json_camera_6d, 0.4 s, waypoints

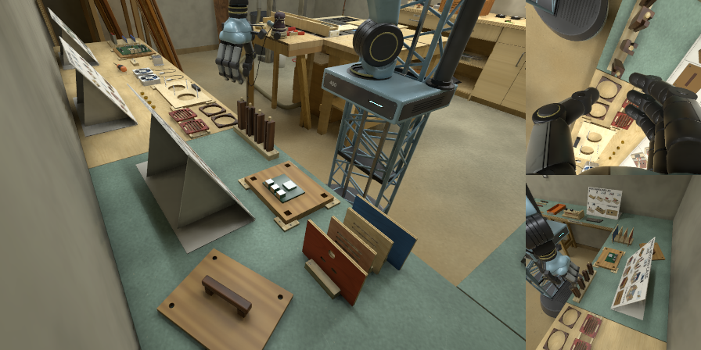R -81 -355 983, -2 79 61, -57 49 -66, 45, tips 0 -35 175, 30 33 177, 0 33 177, -30 33 177. Base. Camera 554, 2 -79 -62
{"arm": {"position": [-0.081, -0.355, 0.983], "rotation": [0.822, 0.365, -0.437, -0.569, 0.494, -0.658], "gripper": 0.045, "thumb": [0.000, -0.035, 0.175], "index": [0.030, 0.033, 0.177], "middle": [0.000, 0.033, 0.177], "ring": [-0.030, 0.033, 0.177]}, "base": [0.000, 0.000, 0.000]}

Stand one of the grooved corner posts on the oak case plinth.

{"arm": {"position": [-0.062, -0.327, 0.995], "rotation": [0.547, 0.526, -0.651, -0.837, 0.319, -0.445], "gripper": 0.048, "thumb": [0.000, -0.037, 0.176], "index": [0.030, 0.035, 0.178], "middle": [0.000, 0.035, 0.178], "ring": [-0.030, 0.035, 0.178]}, "base": [0.000, 0.000, 0.000]}
